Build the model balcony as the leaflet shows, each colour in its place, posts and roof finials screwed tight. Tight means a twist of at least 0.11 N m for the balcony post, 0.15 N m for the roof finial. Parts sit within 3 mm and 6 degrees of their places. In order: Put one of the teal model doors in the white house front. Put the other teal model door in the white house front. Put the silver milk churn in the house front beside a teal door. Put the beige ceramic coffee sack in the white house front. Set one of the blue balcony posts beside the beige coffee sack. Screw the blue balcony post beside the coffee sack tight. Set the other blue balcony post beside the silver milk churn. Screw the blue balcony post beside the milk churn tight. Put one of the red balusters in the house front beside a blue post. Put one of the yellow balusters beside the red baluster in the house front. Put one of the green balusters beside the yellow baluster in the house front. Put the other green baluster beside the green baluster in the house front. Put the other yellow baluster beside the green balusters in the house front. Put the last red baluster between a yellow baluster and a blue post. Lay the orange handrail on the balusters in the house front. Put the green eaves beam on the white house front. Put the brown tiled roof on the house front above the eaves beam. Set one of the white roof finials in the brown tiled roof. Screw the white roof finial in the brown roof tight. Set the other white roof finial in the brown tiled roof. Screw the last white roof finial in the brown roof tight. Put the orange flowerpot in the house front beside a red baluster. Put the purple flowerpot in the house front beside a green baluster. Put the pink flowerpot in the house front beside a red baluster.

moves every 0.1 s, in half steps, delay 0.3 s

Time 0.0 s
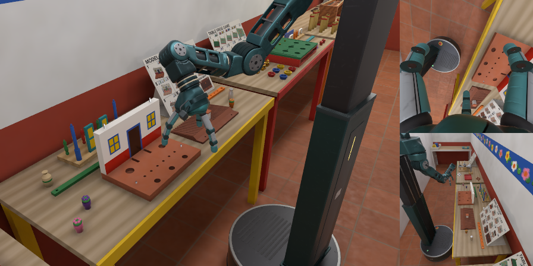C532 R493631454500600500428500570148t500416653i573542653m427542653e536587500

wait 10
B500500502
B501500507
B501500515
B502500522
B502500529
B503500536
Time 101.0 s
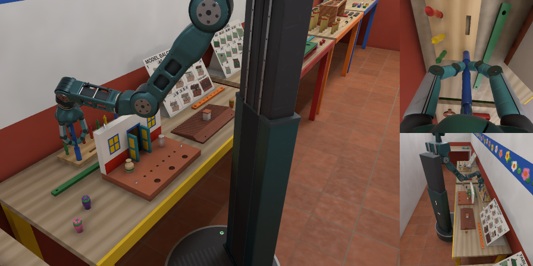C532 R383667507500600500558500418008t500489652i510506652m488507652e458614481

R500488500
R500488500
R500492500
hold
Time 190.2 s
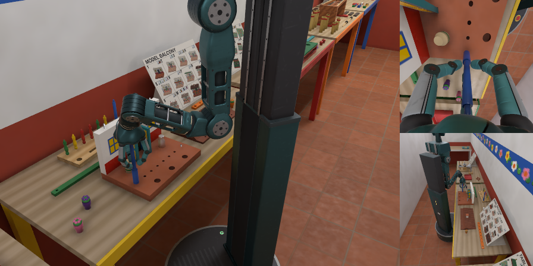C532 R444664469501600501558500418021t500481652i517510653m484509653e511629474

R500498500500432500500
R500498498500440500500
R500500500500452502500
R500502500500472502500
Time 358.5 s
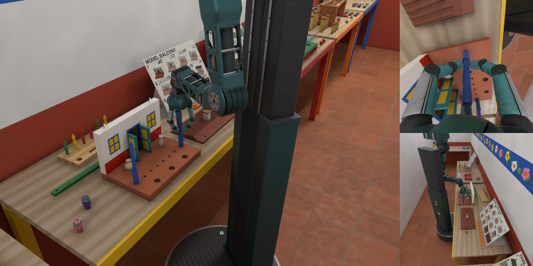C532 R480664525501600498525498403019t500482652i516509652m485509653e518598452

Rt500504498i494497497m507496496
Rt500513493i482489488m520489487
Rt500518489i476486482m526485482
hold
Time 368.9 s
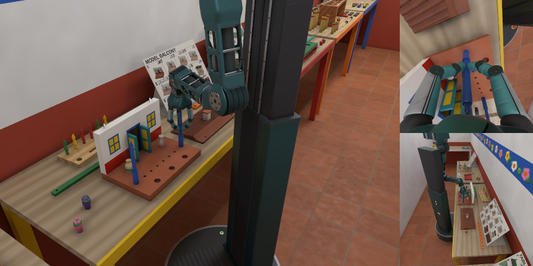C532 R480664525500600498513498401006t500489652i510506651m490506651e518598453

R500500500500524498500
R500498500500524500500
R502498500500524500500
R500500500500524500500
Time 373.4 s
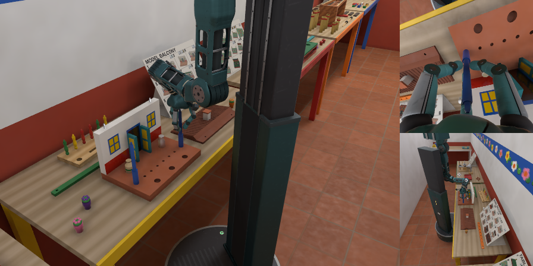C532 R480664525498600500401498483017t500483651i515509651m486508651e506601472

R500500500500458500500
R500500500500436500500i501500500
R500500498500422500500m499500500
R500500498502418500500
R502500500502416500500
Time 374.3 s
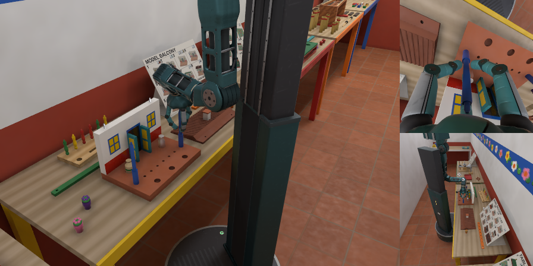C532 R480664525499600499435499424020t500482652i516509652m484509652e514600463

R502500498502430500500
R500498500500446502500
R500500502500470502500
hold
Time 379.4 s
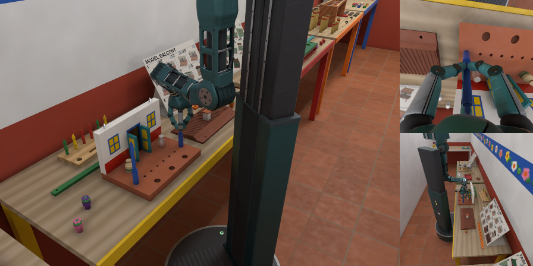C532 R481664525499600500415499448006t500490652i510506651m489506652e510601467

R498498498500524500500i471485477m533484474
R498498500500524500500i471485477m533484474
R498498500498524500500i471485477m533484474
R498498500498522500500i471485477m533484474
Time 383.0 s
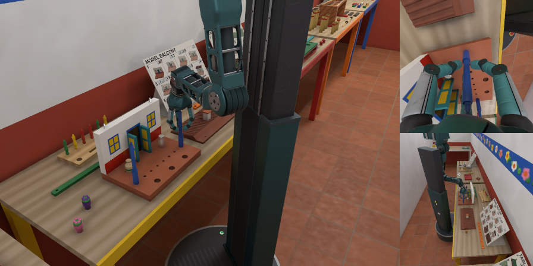C532 R480664525501600499525499403021t500481653i516509652m484510652e518598453

hold
Rt500506500i496498500m504498500
Rt500506500i496498500m504498500
Rt500501499i496498500m504498500
Rt500506497i494497497m506497497
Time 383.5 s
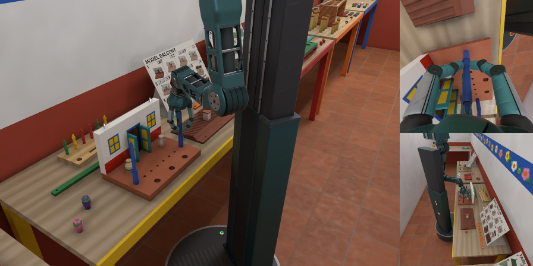C532 R480664525500600499525499403013t500486653i513508652m486508652e518598452

Rt500516491i482489488m518489488
Rt500525484i471483477m528484477
Rt500528482i469482473m531482473
Rm531482474
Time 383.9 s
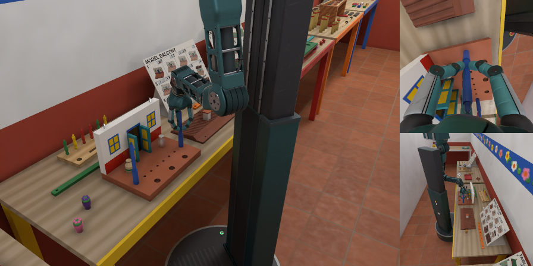C532 R480664525501600499525499403009t500488653i511506653m489507653e518598452

Rt500526483
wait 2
R500498498500510500500
R500498498500518500500
R500498500500522500500
R500498500500524500500
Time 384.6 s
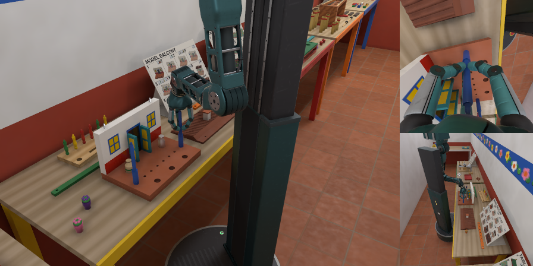C532 R480664525501600499525499403006t500490652i510506652m490506652e518598452

R500498498500524500500
R500498500500524500500
R500498500500522500500
R500498500500522500500
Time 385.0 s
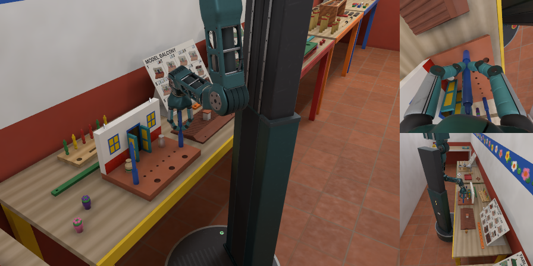C532 R480664525500600499509499400006t500490652i510506652m490506652e518598454

R500498500500524500500
R500498500500524500500
R500498500500522500500
R500498500500522500500
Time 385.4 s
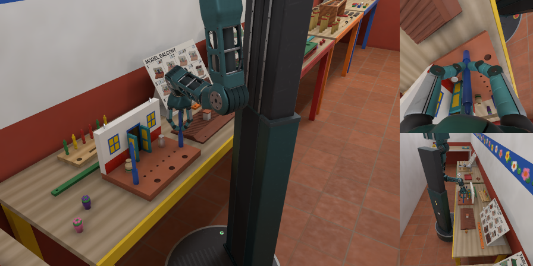C532 R480664525500600499492499400006t500490652i510506652m490506652e518599456

R500498498500522500500
R500498498500522500500
R500498500498524500500
R500498498498524500500
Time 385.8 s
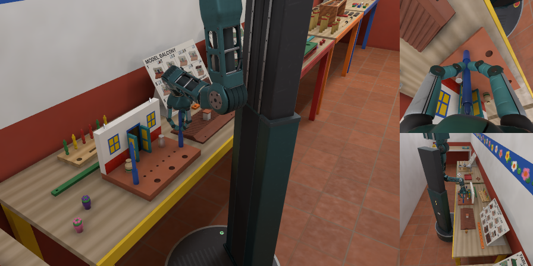C532 R480664525499600499475499403006t500490652i510506652m490506652e518599458

R498498498500522500500
R498498498500522500500
R500498500500522500500
R500498500500522500500
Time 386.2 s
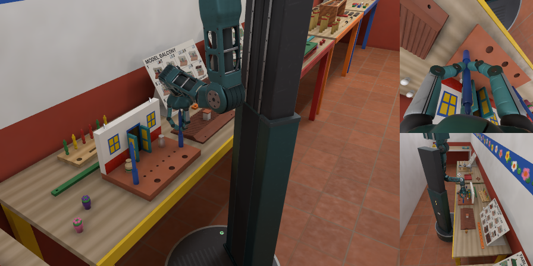C532 R480664525499600499458498409006t500490652i510506652m490506652e516600460

R500498498500524500500
R500498500500524500500
R500498500498522500500
R498498500498522500500
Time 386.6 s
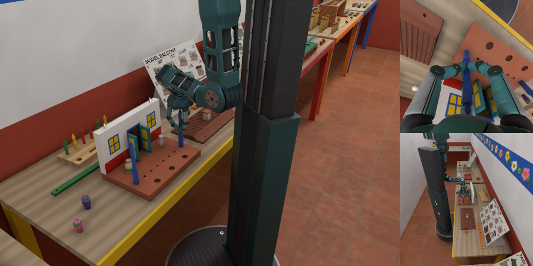C532 R480664525499600499443499418006t500490652i510506652m490506652e515600462

R498498500500524498500
R498498498500524498500
R498498498500522500500
R498498498500522502500
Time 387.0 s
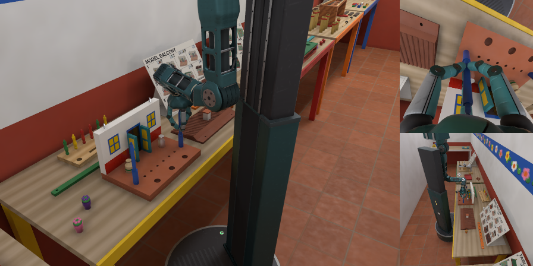C532 R480664525499600499430498429006t500490652i510506652m490506652e513601464

R498498498500522500500
R500498500498522500500
R500498500498524500500
R498498500500524500500
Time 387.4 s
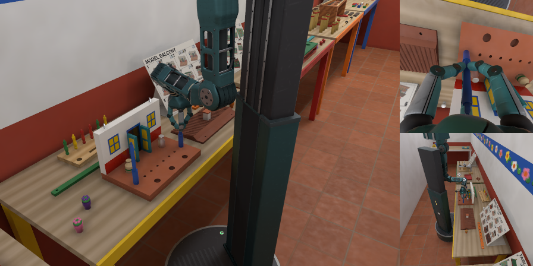C532 R480664525499600500418499442006t500490652i510506652m490506652e511601467

R500498500500522500500
R500498500500522500500
R500498498500524500500
R500498498500522500500
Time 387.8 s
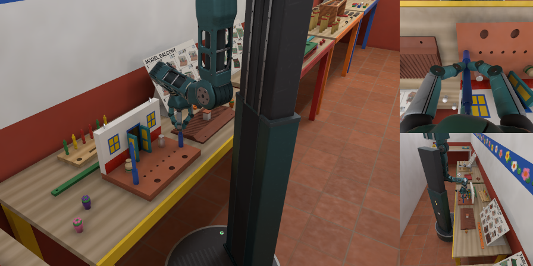C532 R480664525499600499410499457006t500490652i510506652m490506652e509601469

R500498500500516500500
R500498500500512500500
R500498500500510500500
R498498500500508500500
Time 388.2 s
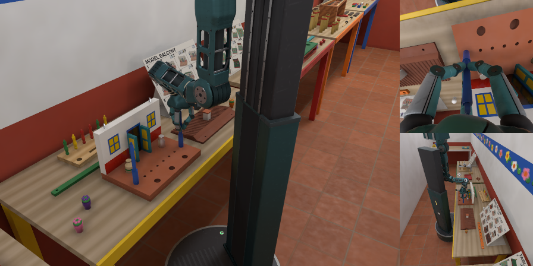C532 R480664525499600500404499471006t500490652i510506652m490506652e507601471

R498496500500508500500
R500500500500500500500
hold
hold
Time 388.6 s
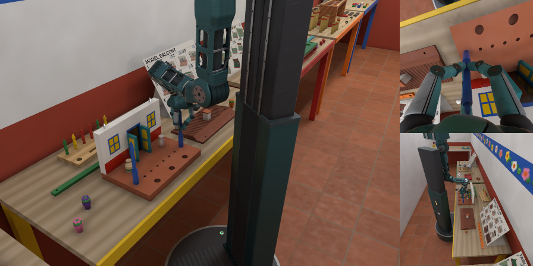C532 R480664525499600500402499480006t500490652i510506652m490506652e506601472

hold
hold
R500500500500502500500
R500500500500506500500
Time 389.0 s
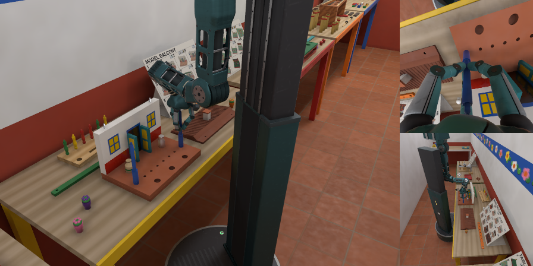C532 R480664525499600500402499480006t500490652i510506651m490506652e506601472

R500500500500508500500
R500500500500508500500
R500500500500508500500
R500500500500506500500
R500500500500504500500
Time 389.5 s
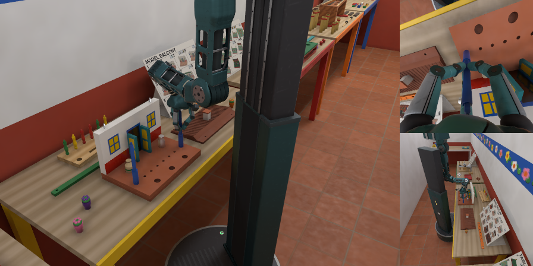C532 R480664525499600500401499483006t500490652i510506651m490506652e506601472

hold
hold
hold
hold
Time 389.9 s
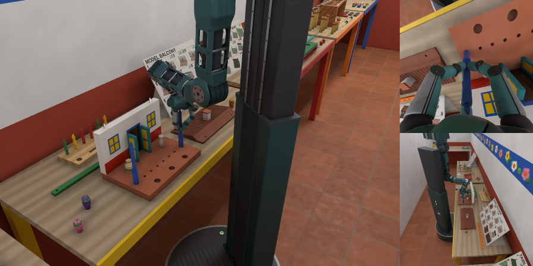C532 R480664525499600500401499486006t500490652i510506651m490506652e506601472

R500502500
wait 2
Rt500513493i483490489m517490489
Rt500501500i499500500m501500500
Rt500499500i501500500m499500500
Rt500499500i501501500m499501500
Rt500498499i501501499m499501499
Rt500498499i502501499m498501499
Rt500490500i508504500m492504500
Rt500487501i511506501m489506501
Ri508505501m492505501
Rt500495500
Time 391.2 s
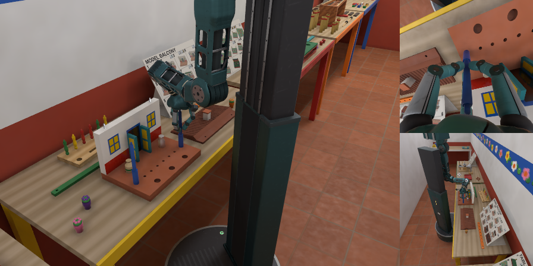C532 R480664525499600500401499487011t500487652i513507652m487507652e506601472

hold
hold
hold
hold
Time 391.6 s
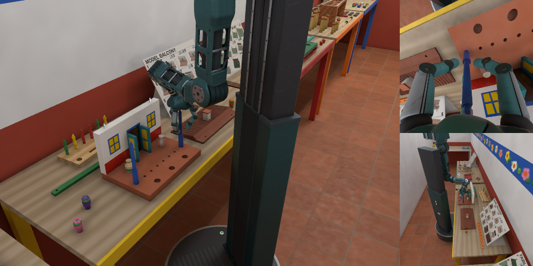C532 R481664525499600500401499487034t500474653i522513652m478513652e506601472

R500494500500496500500
R500488500500492500500
R500480498500486500500
R500470500500480500500
R500460500500474500500
R500454500500468500500
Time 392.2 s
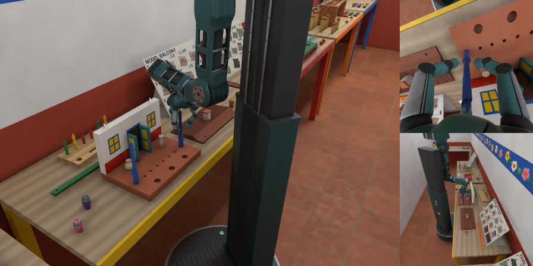C532 R480663525499600500402499483035t500474652i522513652m477513652e506601472

R502452500500464498500
R502452500500464498500
R500450500500464500500
R496448500498464500500
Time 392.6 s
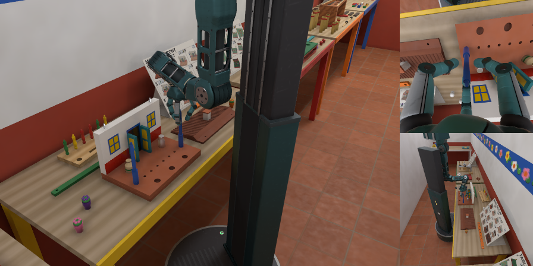C532 R481654525499600500407499462035t500474652i522513652m477513652e508601470

R494450501498466500500
R486452505500466500500
R465460514498464500500
R440466522496466502500
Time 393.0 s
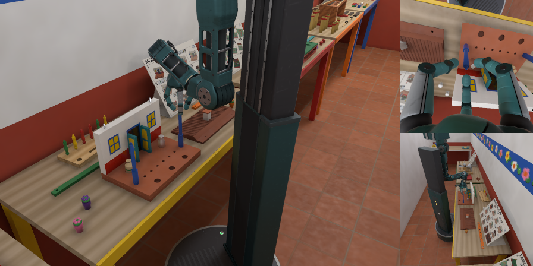C532 R480642525500600499421499438035t500474652i522513652m477513652e510601468

R426476523496470504500
R422484522496474504500t500503500i498499500m502499500
R420490522497476506500t500505500i496498500m504498500
R420490522497478506500t500505500i496498500m504498500
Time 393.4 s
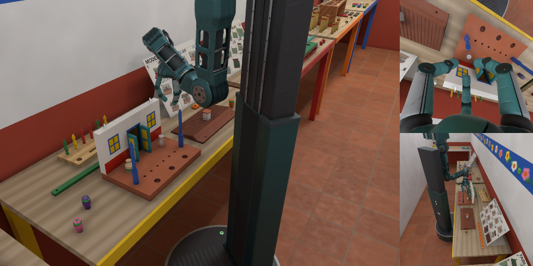C532 R471634528499600497440497420035t500474652i522513652m477513652e506601472

R420490520497480506500t500503499i496498499m504498499
R417492518497478506500t500511495i486492493m514492493
R419494518497478506500t500503499i496498499m504498499
R419494516497478506500t500507498i491495496m509495496
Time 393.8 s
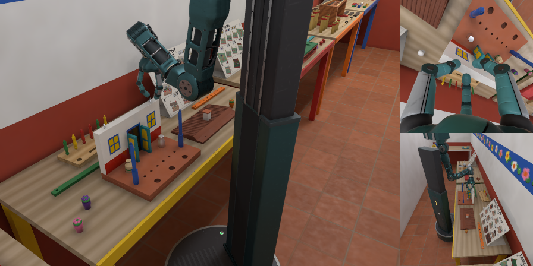C532 R456632532497600495453494412028t500478652i520511652m480511653e495600481

R417496514497478506500t500495503i506504504m494504504
R415498514499478506500
R417504514499476506500
R419508514499476506500
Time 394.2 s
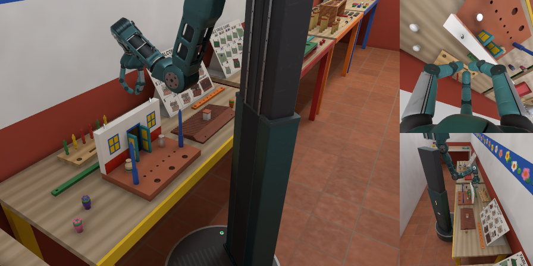C532 R438630536494599491469490406012t500485650i512507649m488507650e484597488

R421510516499476508500
R421512516497476508500
R419512516497476508500
R419512516499476508500
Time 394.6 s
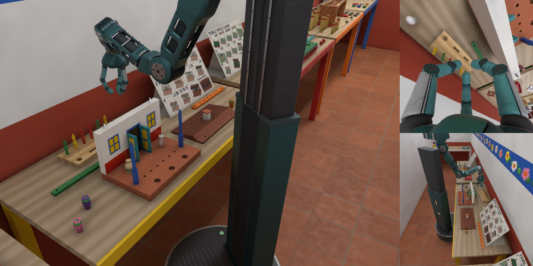C532 R417631540492599487489487402023t500480652i517510653m483510653e473591494

R421512514499478506500
R427508513499480506500
R439504510499484506500
R454502505501488506500
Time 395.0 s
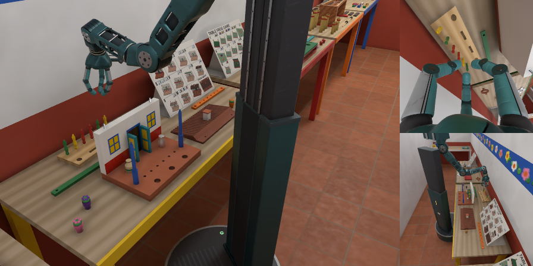C532 R399634543490598483508484402023t500480652i517510653m483510653e463584499

R468498503501492506500
R480498502500494504500
R490498503
R498500500
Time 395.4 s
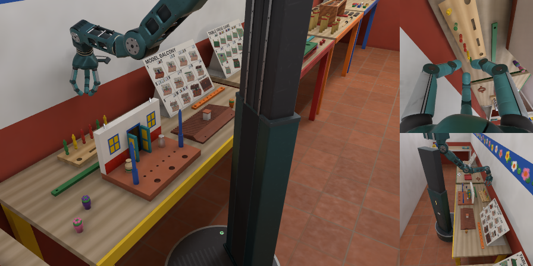C532 R388635545489598481519483403023t500480652i517510653m483510653e454575504

hold
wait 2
R500506500e500508500
R500520500e500520500
R500534500e500534500
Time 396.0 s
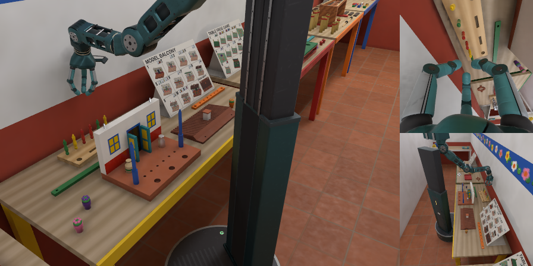C532 R385635545488597481522484404023t500480652i517510653m483510653e452573505

R500544500e500540500
R500554500e500540500
R500548500e500540500
R500540500e500540500
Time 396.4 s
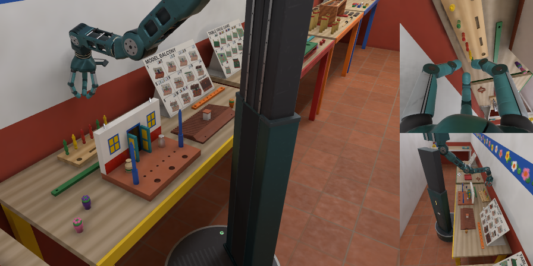C532 R385639545488597481522484404023t500480652i517510653m483510653e452577505

R500538500e500540500
R500538500e500540500
R500538500e500542500
R500540500e500542500
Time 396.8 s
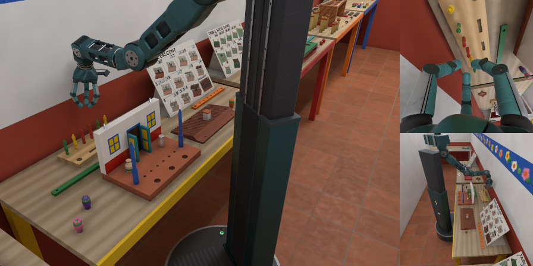C532 R385649545488597481522484404023t500480652i517510653m483510653e452586505

R500542500e500542500
R500542500e500542500
R500540500e500542500
R500532498e500542500
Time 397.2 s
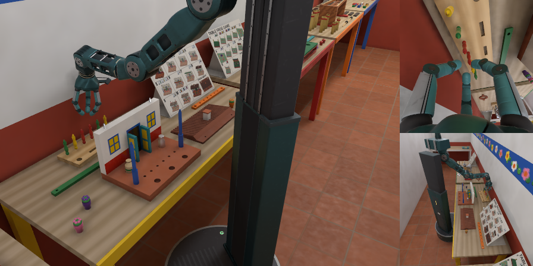C532 R385659545488597481522484404023t500480652i517510653m483510653e452595505

R500520498e500534500
hold
hold
hold
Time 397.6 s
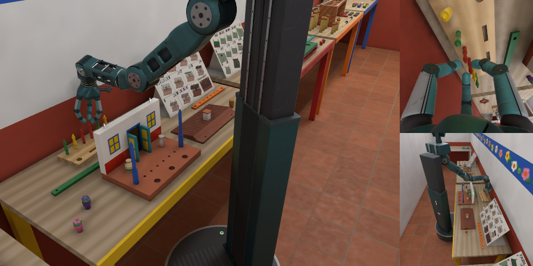C532 R385666545488597481522484404023t500480652i517510653m483510653e452604505

R502502500
hold
R500504500
R498508500
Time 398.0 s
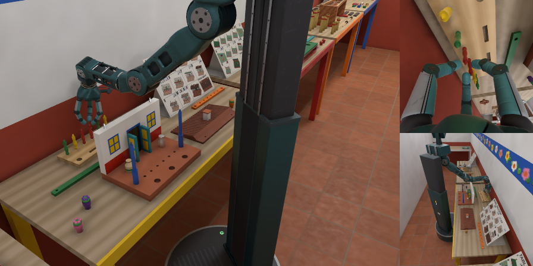C532 R385668545488597481522484404023t500480652i517510653m483510653e452606505

R498512500
R498516500
R498520500
R500520500
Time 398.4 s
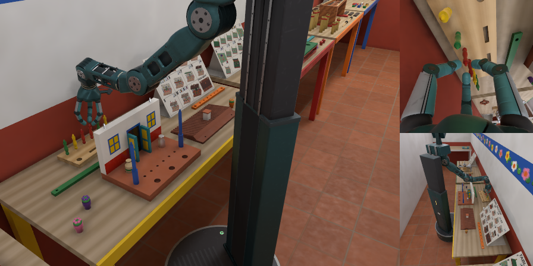C532 R385669545488597481522484404023t500480652i517510653m483510653e452606505

R500520500
R500518500
R500512500
hold
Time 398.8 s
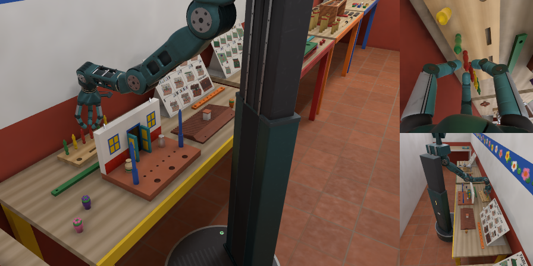C532 R385673545488597481522484404023t500480652i517510653m483510653e451605505

hold
R500502500
hold
hold
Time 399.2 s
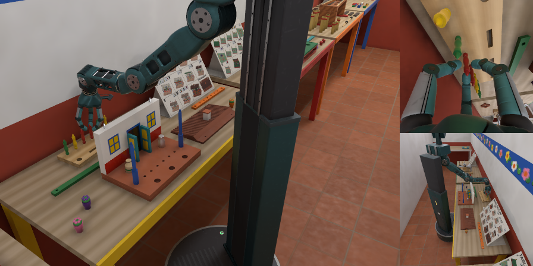C532 R385676545488597481522484404023t500480652i517510653m483510653e451605505

Rt500504500i496498500m504498500
Rt500505500i495497500m505497500
Rt500505500
Rt500505500i495497500m505497500
Rt500505500i495497500m505497500
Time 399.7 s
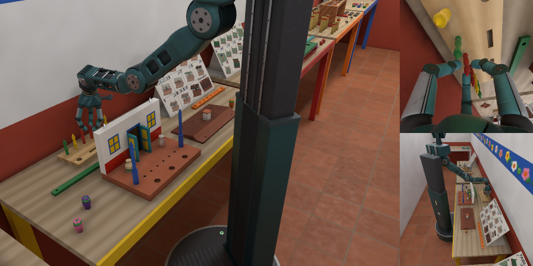C532 R385676545488597481522484404022t500481652i517510653m483510653e451605505

Rt500505500i495497500m505497500
Rt500503498i495497497m505497497
Rt500507496i490494493m511494493
Rt500511493i485491489m515491489
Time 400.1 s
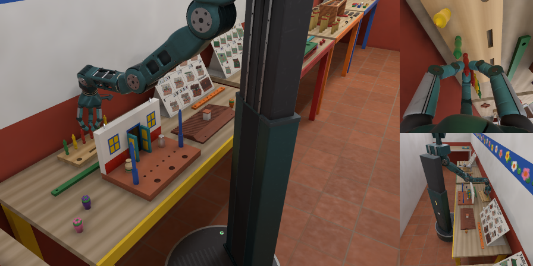C532 R385676545488597481522484404011t500486653i512507653m488507653e451605505

Ri486492491m514492491
Rt500510495
hold
hold
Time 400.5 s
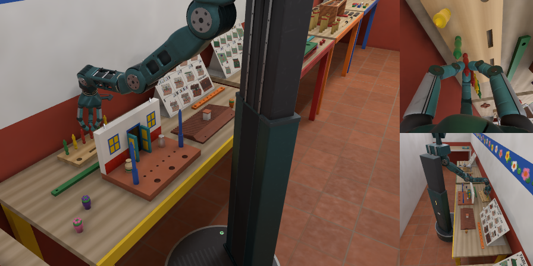C532 R385676545488597481522484404007t500488652i511506652m490506652e451605505

hold
R500492500
R500484500
R500472500
R502462498502500500500
R503454494504500502500
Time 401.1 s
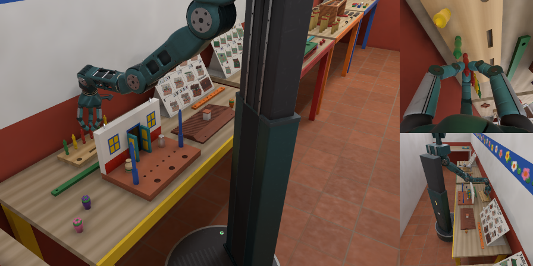C532 R385675545488597481522484404008t500488652i511506652m490506652e451605505

R507450487504500502500
R514448475504502502500
R516446462
R517452448502500502500
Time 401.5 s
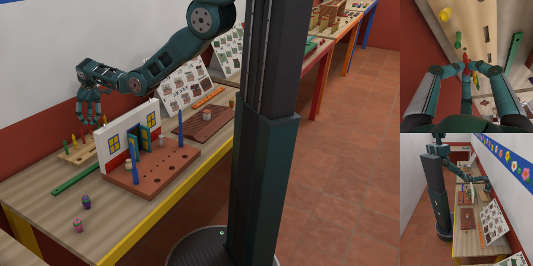C532 R385667545487598483522486403007t500488652i511506652m490506652e453608504

R516456440500500504500
R518462436499500506500
R518464434499498506500
R517468432498496504500
